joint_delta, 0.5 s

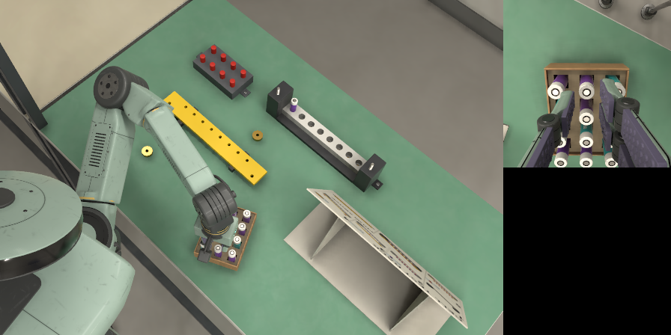R joints -28 108 62 138 58 94 51, 410 -206 104, 0 0 -100, -22 97 0, 25. Torso joints 611. Base. Camera 86 -452 1367, 38 20 -90, 53 -85 3

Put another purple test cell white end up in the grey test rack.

R502484547526545473492500 B500500500
